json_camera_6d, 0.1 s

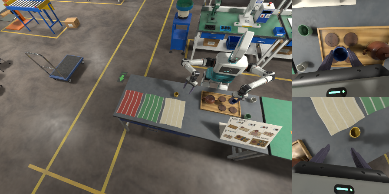R 503 -86 1588, -12 63 77, -60 -66 45, 88. L 969 51 1449, 9 51 86, -98 -9 15, 56. Base. Camera 2284, -8 -51 -85
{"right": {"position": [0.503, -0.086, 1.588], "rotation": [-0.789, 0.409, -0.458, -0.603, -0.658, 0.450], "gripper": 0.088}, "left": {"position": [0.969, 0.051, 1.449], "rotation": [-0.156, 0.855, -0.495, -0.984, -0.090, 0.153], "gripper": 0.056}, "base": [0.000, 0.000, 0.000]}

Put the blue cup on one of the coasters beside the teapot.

{"right": {"position": [0.470, -0.081, 1.593], "rotation": [-0.782, 0.382, -0.492, -0.603, -0.660, 0.448], "gripper": 0.088}, "left": {"position": [0.933, 0.063, 1.453], "rotation": [-0.168, 0.850, -0.499, -0.982, -0.102, 0.157], "gripper": 0.040}, "base": [0.000, 0.000, 0.000]}
